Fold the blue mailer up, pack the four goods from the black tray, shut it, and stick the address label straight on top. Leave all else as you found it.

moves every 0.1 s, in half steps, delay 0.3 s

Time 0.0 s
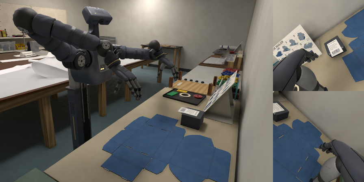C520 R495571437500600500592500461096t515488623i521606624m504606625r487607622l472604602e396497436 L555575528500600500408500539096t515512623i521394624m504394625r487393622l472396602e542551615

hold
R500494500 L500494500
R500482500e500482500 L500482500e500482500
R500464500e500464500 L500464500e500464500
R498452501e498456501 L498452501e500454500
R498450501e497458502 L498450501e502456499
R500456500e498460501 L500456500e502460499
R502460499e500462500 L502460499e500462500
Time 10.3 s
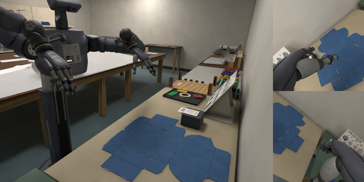C520 R437554404500600500585500448096t515488623i521606624m504606625r487607622l472604602e339480417 L509558486500600500414500552046t577420589i526361602m504358612r484365607l465384594e509535573

Rt504502501i500502499 Li500499499l499497497
Rt531521502i501510496m500507499r500502499 Li500499499m500498498
Rt555551491i503526485m500518496r499512496l498504498 Li500499498l499498497
Rt553577471i505533477m500531489r497520491l494509493 Li500499498l499498497
Rt518587455i504527478m500536480r496532480l491515487 Li500498497l500500499
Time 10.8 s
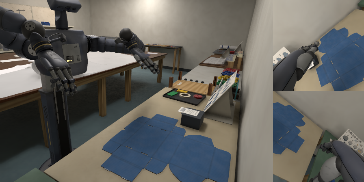C520 R437554404500600500585500448096t516488623i521606624m504606625r487607622l472604602e339480417 L509558486500600500414500552028t556397575i526359600m505348603r482356598l461379588e509535573

Rt488566461i503517483m501523485r496524483l491515485
Ri501507492m501511491r498513488
Rt485513494m500505495r499504496
Rt491505499m500504496r500503496l498503496
Rt495503499i500501499
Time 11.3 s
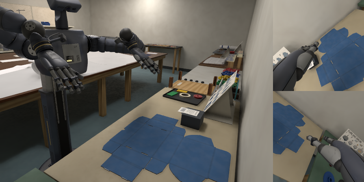C520 R437554404500600500585500448040t573589582i526641600m504648607r483640603l464617593e339480417 L509558486500600500414500552028t555396575i526360601m505347602r482355597l460377585e509535573

R499498494i500501499r500502497
R496496486499504498500i500501498r500502497
R493496474500506496500i501502497e483522491
R489496462501508495500e475538485
R485496453501510495500t501500500e471546483
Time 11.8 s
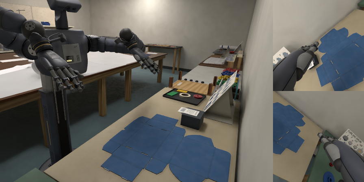C520 R436554403500600500585500448028t556604575i526641600m504653602r483643600l461620589e338480417 L509558486500600500414500552028t555396575i526360601m505347602r482355597l460377585e509535573

R482500443501512495500e471552483
R482504439501512495500t499500500e470562481
R481512437503514493500t497501500e470574478
R478522436506514494500e477584477
R481534437507512496500t499501500e481592476
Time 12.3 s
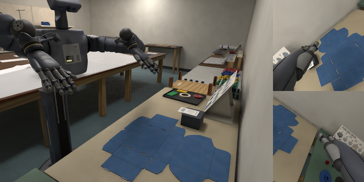C520 R433553391505600501580496440030t557603575i527643597m504653602r483642601l461620589e331494412 L509558486500600500414500552028t555396575i526360601m505347602r482355597l460377585e509535573

R486544443509512499500t501500500e496600474
R494556452512510500500e504606476
R506566464513506502500t501500500e519608477
R519572477514500503500t502499500e538608477
R532578490516496507500t499500500e551608481
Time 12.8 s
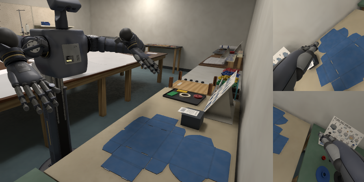C520 R428562375510599507572498431029t555604575i527643597m504653602r483642601l461620589e327519406 L509558486500600500414500552028t555396575i526360601m505347602r482355597l460377585e509535573

R547578504516492507500e565600484
R561574519515488510500t499500500e579590487
R572568534513486511500e591582492
R581558545512482512500t501500500e596568496
R583550552509478511500
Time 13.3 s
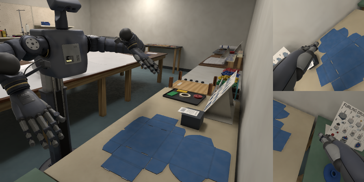C520 R436582373505597522574512434029t555604575i527643597m504653602r483642601l461620589e342547401 L509558486500600500414500552028t555396575i526360601m505347602r482355597l460377585e509535573

R585538559506476513500
R582526562503476512500
R579516564502476511500t501500500
R571510562499476510500
R563502558497478511500t499500500
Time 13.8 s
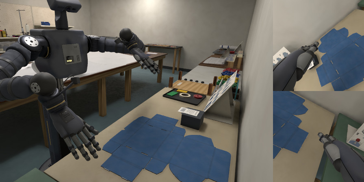C520 R458595386488594531583527451029t556604575i527643597m504653602r483642601l461620589e369561401 L509558486500600500414500552028t555396575i526360601m505347602r482355597l460377585e509535573

R553498552496480509500t497501500
R544496546497482507500
R533496536497486507500t499501500
R525494527498490504500t501500500
R516496518499494503500
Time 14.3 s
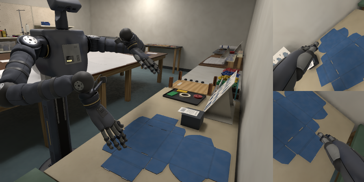C520 R473597400474593527588534467029t556604574i527643597m504653602r483642601l461620589e387562404 L509558486500600500414500552028t555396575i526360601m505347602r482355597l460377585e509535573

Rt499500500
R501500502t500500499
Rt501500500l500502497
Rt501500500
hold
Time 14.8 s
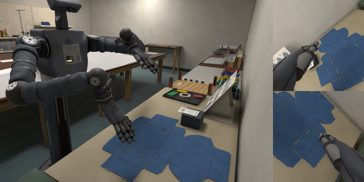C520 R479596406468592523589537474029t555604574i527643597m504653602r483642601l461620588e396562407 L509558486500600500414500552028t555396575i526360601m505347602r482355597l460377585e509535573

R503506498 L508516502501500502500
R510520494t501499500 L522544505502498508500
R516530492 L538570509503498512500
R518534491t499500500 L548584510502498515500
R517532490497500499500 L551590511502498515500
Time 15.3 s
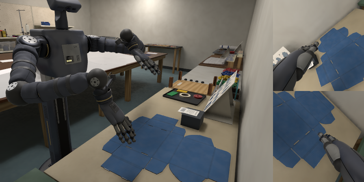C520 R480598405469592523589537474029t556604574i527643597m504653602r483642601l461620589e396562407 L511562486497600501414497551028t555396575i526360601m505347602r482355597l460377585e509537575

R515532491t499501500 L549592512502498515500
R515532491 L547592511502496515500e492530514
R515534491 L548592510502496515500
R517532490 L551592511502498515500
R517532490t501499500 L549592512503498517500
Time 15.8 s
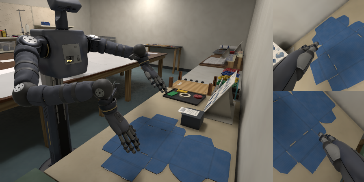C520 R485607403468592522589537474029t556604574i527643597m504653602r483642601l461620589e400564410 L524586489482598504415483549028t555396575i526360601m505347602r482355597l460377585e507547580

R518532491 L548592510502498515500
R517532490t500500501 L548592510502496515500
R517532490 L543582509501496513500
R517532490 L535564507502498511500
R512524493 L522542505
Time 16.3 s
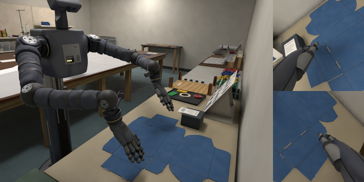C520 R489615400468592522589537474030t556604574i527643597m504653602r483642601l461620589e404565413 L535609492469595506417470547028t555396575i526360601m505347602r482355597l460377585e505554578

R505510497 L509518504
hold
hold
hold
hold
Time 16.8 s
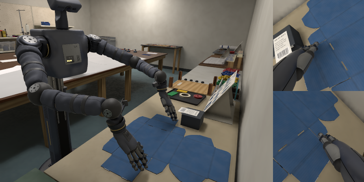C520 R492621399468592522589537474029t556604575i527643597m504653602r483642601l461620588e409565416 L542621493462592507419463546028t555396575i526360601m505347602r482355597l460377585e503559573

hold
R499500498
hold
hold
hold
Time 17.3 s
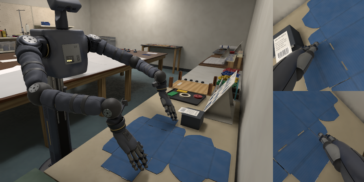C520 R492621398469592522589537474029t556604575i527643597m504653602r483642601l461620588e409565416 L542621493462592507419464546028t555396575i526360601m505347602r482355597l460377585e503559573

R498518501 L511512498501500502500
R499536503 L521526496
R499540505 L519532496
R500530507 L511530498
R495518515 L500524500e498502497
R494508520 L491516501
